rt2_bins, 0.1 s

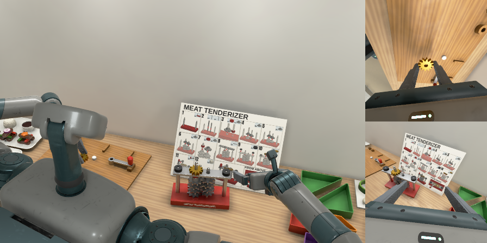R 608 -272 229, 65 53 -54, 63 -78 0, 128. L 503 407 88, 15 -30 -94, 89 46 0, 50. Base. Camera -460 -565 1169, 73 39 -57, 49 -87 2

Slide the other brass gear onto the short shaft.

0 128 128 128 128 128 128 0 131 116 136 128 128 128 176 128 128 128
